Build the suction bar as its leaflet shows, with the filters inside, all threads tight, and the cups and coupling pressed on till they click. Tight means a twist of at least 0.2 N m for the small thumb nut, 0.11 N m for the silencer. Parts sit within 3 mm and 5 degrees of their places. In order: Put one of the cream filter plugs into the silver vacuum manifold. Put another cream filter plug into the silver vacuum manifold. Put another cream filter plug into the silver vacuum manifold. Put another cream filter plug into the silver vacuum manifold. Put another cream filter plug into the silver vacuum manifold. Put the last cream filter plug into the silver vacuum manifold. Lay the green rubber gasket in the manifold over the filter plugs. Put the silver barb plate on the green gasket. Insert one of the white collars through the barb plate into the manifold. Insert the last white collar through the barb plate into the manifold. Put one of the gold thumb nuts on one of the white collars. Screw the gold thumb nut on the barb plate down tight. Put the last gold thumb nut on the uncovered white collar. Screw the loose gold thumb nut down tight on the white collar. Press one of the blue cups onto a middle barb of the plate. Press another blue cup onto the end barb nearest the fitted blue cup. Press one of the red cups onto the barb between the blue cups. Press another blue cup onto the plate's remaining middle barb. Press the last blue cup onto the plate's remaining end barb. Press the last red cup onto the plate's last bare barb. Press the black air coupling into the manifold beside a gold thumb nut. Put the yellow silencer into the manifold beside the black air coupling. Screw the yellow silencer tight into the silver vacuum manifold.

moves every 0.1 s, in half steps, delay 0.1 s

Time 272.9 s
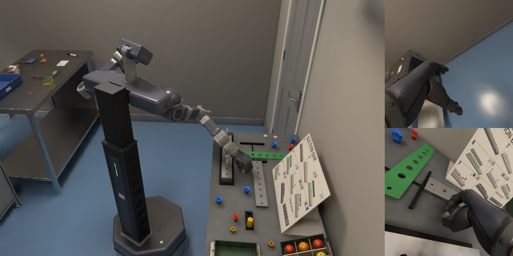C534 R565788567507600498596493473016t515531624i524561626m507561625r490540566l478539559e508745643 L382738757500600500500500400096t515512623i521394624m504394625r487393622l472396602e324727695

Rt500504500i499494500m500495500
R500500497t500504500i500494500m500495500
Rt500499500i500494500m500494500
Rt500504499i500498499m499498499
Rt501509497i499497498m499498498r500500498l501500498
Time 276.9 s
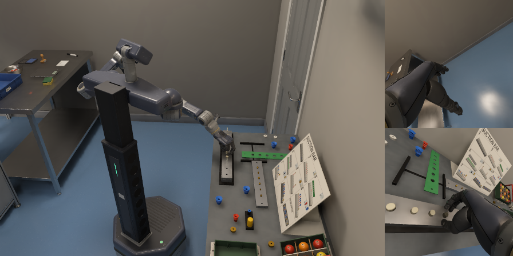C534 R544779598508600496589491454031t515523624i524568626m507568626r490542560l478541555e462728664 L382738757500600500500500400096t515512623i521394624m504394625r487393622l472396602e324727695

R500496497r500499505
R502482499l500500502
R503470497t500502501
R500468497t500506500r500500501l501500501
R499476496
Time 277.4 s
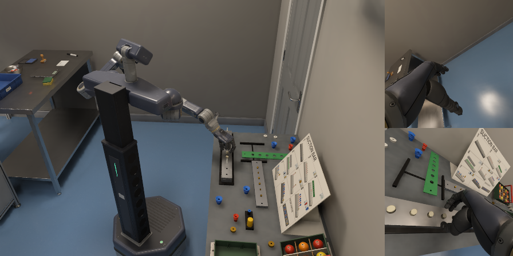C534 R544775598508600496589491455034t515520625i524569626m507568626r490540565l478539559e463725665 L382738757500600500500500400096t515512623i521394624m504394625r487393622l472396602e324727695

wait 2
Rt500501500
hold
Rt500500501i499502500
Rt500492502i499511502m499492494
Rt500478502i496524502m498481478
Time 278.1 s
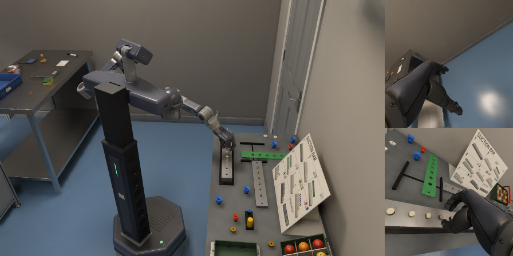C534 R544773598508600496589491455030t515524625i523570626m507568625r490540566l479539559e463724665 L382738757500600500500500400096t515512623i521394624m504394625r487393622l472396602e324727695

Rt500469499i494530499m499478463
Rt501472497i493525496m501487461
hold
Rm501498489
Rt500497499m501498494
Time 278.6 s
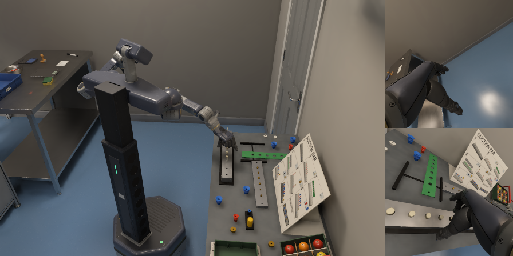C534 R544773598508600496589491455070t515489624i516604624m506545579r490540566l479539559e463724665 L382738757500600500500500400096t515512623i521394624m504394625r487393622l472396602e324727695

hold
hold
hold
R514500498503506500500t500508501i500497501
R531500499503516500500t500516501i500488501
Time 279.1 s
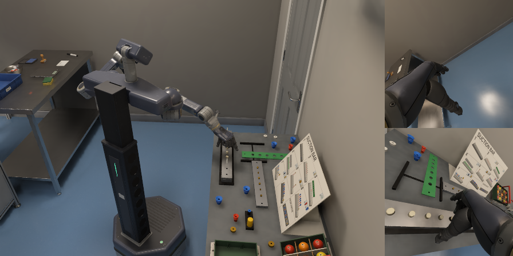C534 R545773598508600496588491454071t515488623i516605624m507543574r490540566l479539559e464723665 L382738757500600500500500400096t515512623i521394624m504394625r487393622l472396602e324727695

R550500499504524499500t500515499
R561498500507530499500t499512494i499489497e556456506
R565500499507534499500t499507493i499489488e561456502
R567500500507534496500t500504494i500494492
R569502500506534495500t500504493i500496492
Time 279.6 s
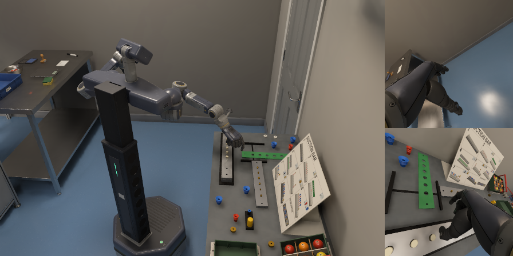C534 R560773598508600499573494432041t515508618i515584618m507543574r490540566l479539559e479714666 L382738757500600500500500400096t515512623i521394624m504394625r487393622l472396602e324727695

R569504500506534495500t500504497i500499501
R567506500507536496500t500507497i500494500m500500498r500500498l500500498
R567506500507536496500t500500498i500499498m499500500r500500501l500500501
R567508500506536495500r500500501l500500501
R567512500506536495500m500500501r500500501
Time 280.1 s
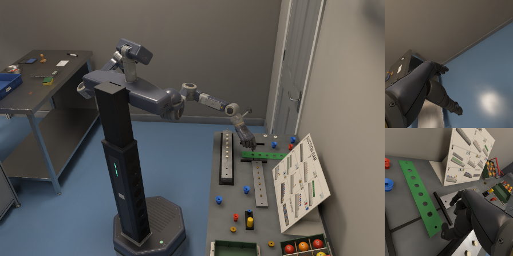C534 R579774599512599502547496412033t515513613i515580614m506543574r490540566l479539559e494720661 L382738757500600500500500400096t515512623i521394624m504394625r487393622l472396602e324727695

R567512500505534493500t500499500e559520470
R567514500505534493500e560514466
R568516502505534493500e563512460
R567518500505534493500
R565520501505534493500
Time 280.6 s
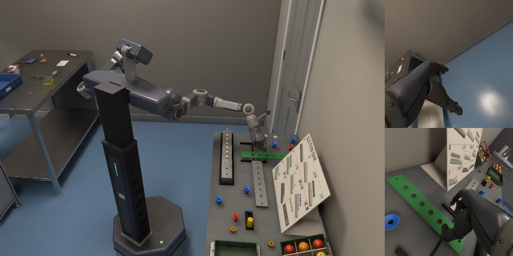C534 R598778600518598501515498401036t515511612i515582613m506543574r490540566l479539560e511724651 L382738757500600500500500400096t515512623i521394624m504394625r487393622l472396602e324727695

R561522502505532493500
R549526502503526495500
R535528501503518495500
R516516500502510496500
R503504500
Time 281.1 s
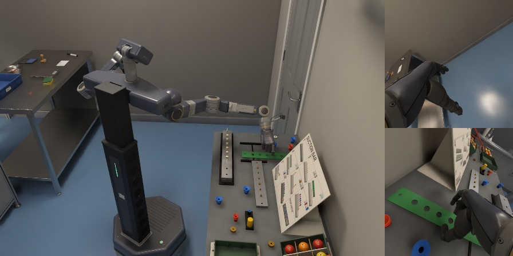C534 R611785600522597498490500400036t515511612i515582613m506543574r490540566l479539560e524726638 L382738757500600500500500400096t515512623i521394624m504394625r487393622l472396602e324727695

hold
hold
hold
hold
R499512498
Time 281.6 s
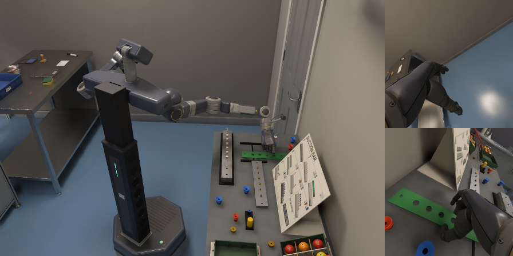C534 R611785601523597498490500401036t515511612i515582613m506543574r490540566l479539560e524726638 L382738757500600500500500400096t515512623i521394624m504394625r487393622l472396602e324727695

R496524498
R496530498
R499530498500498500500
R499526496
R499518498500500500500
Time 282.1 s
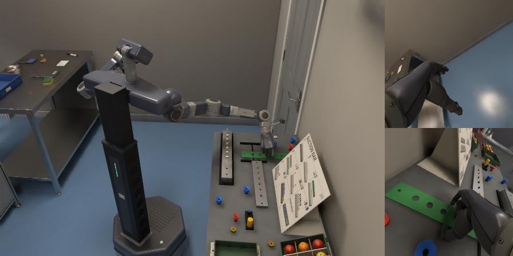C534 R611792601523597498491500400036t515511612i515582613m506543574r490540566l479539560e524730636 L382738757500600500500500400096t515512623i521394624m504394625r487393622l472396602e324727695

R499508498
hold
hold
R499506498t500504496
Rt501505495
hold
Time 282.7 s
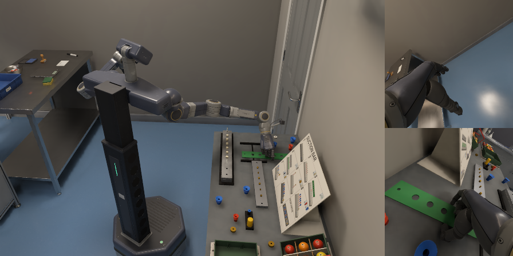C534 R611793601523597498491500400034t515514610i515582613m506543574r490540566l479539560e524730636 L382738757500600500500500400096t515512623i521394624m504394625r487393622l472396602e324727695

Rt500499501i500498499
Rt499502501i500493498m500500499r500500499l500500499
Rt499504501i501492498m500500497r500500497l500500497
R499502498t500504500i501495499
R499494498m500500497r500500497l501500497
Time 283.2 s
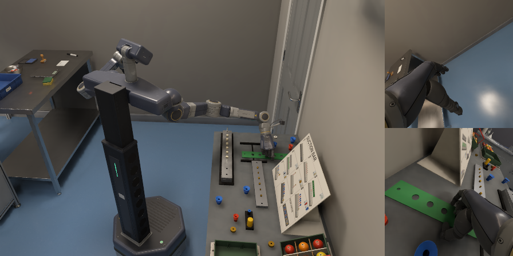C534 R611793600523597498491500400032t516515609i515580611m506543572r490540564l478539558e524730636 L382738757500600500500500400096t515512623i521394624m504394625r487393622l472396602e324727695

R499486498m500500498r500501498e502484506
R499480498i500496499m500501498l500501499e501484507
R499474498r500501499
R499468498t500504499i500495499m500500498r500500499l500501499
R499466498t500505499m500500498r500500498
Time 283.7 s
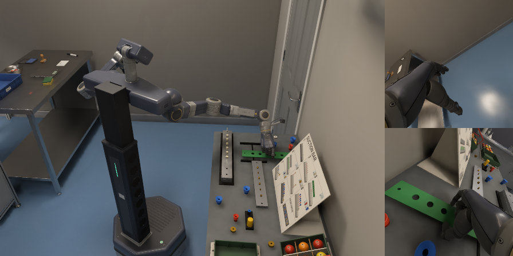C534 R611789601523597498491500400031t516516609i515579611m506544569r490541562l479540556e524727637 L382738757500600500500500400096t515512623i521394624m504394625r487393622l472396602e324727695

R499478498t500506499i501494499m500500498l500500498
R499490498i501493498m500500498r499501498
Rt500507498i501492498l500500498
Rt500508498m500500498r500501498
Rt500509498i501491498m500501498r500501498l500501499
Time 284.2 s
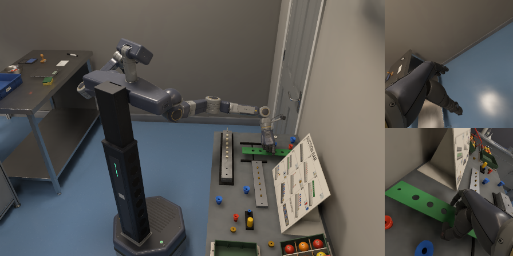C534 R611785601523597498491500400031t516516609i515579611m506544566r490542559l478540553e524726638 L382738757500600500500500400096t515512623i521394624m504394625r487393622l472396602e324727695

hold
Rt501510498i502490497m500501498r500501498l500501499
R496498498
hold
hold
hold
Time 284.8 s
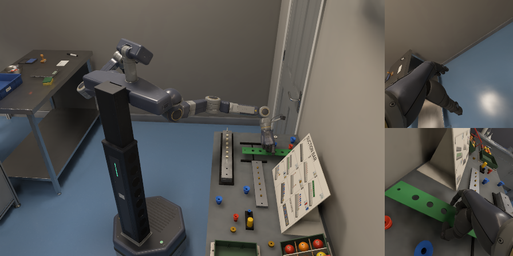C534 R611785601523597498490500400032t516516609i516579611m506545563r490543556l478542552e524726639 L382738757500600500500500400096t515512623i521394624m504394625r487393622l472396602e324727695

R487490501500492500500
R476478503500482500500
R461468507500474500500
R450466510499468498500e437486561
R444470509499464498500
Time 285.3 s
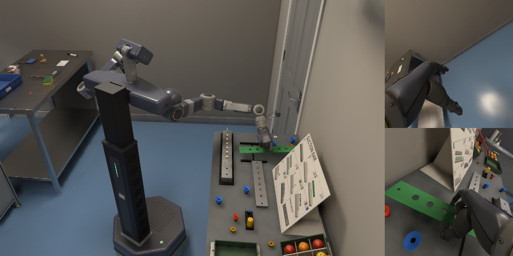C534 R603779602523597502509500400032t516516609i516579611m506545563r490543556l478542552e513725650 L382738757500600500500500400096t515512623i521394624m504394625r487393622l472396602e324727695

R444474509498464501500
R446478508498464501500
R446482508497462500500
R446482508499462498500e443468532
R446482508500464500500e453458525
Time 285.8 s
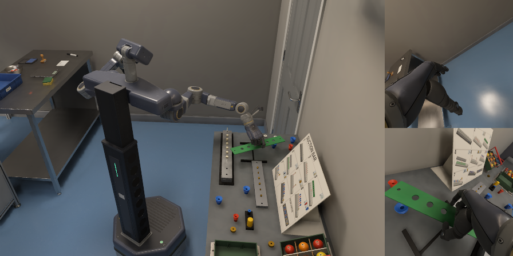C534 R588773606522597509544499410032t516516609i516579611m506545563r490543556l478542552e495718661 L382738757500600500500500400096t515512623i521394624m504394625r487393622l472396602e324727695

R446484508498464501500e455460521
R446486508497462500500e456462517
R448486508499462498500
R448488508500462500500
R446488508500462500500
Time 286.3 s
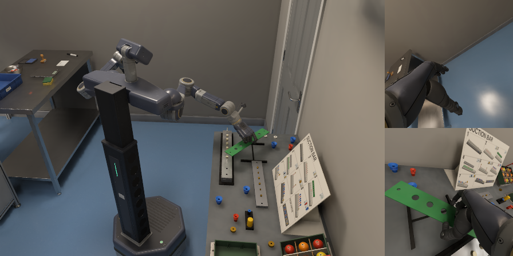C534 R573769609518597515572497431032t516516609i516579611m506545563r490543556l478542552e484708665 L382738757500600500500500400096t515512623i521394624m504394625r487393622l472396602e324727695

R446490508500462500500
R447492509500462500500
R448496511500462500500
R448498508500462500500
R448502508500462500500
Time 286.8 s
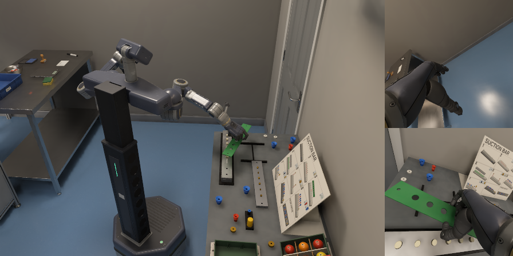C534 R558768612512597520592497461032t516516609i516579611m506545563r490543556l478542552e476714666 L382738757500600500500500400096t515512623i521394624m504394625r487393622l472396602e324727695

R450508510500462500500e490526498
R453514507500464500500
R461518505500472500500
R471518504500480500500
R484512500501488502500
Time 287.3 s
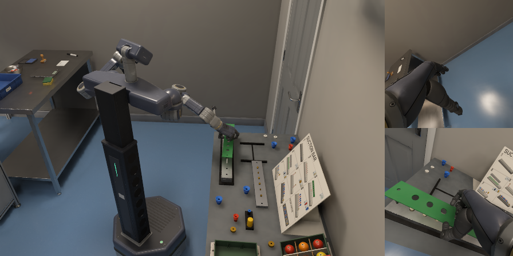C534 R546771615507597522599495489032t516516609i516579611m506545563r490543556l478542552e473722665 L382738757500600500500500400096t515512623i521394624m504394625r487393622l472396602e324727695

hold
hold
hold
hold
R500500497502500499500
R503502497
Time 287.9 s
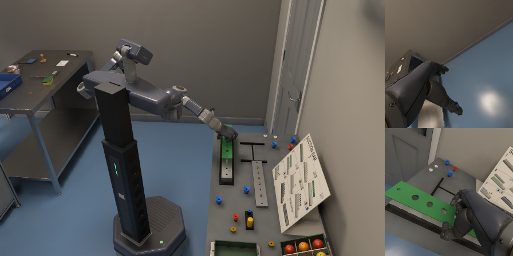C534 R545772615506597523599496491032t516516609i516579611m506545563r490543556l478542552e474723665 L382738757500600500500500400096t515512623i521394624m504394625r487393622l472396602e324727695

Ri500490498l500500499
hold
hold
R500504497
R499508498
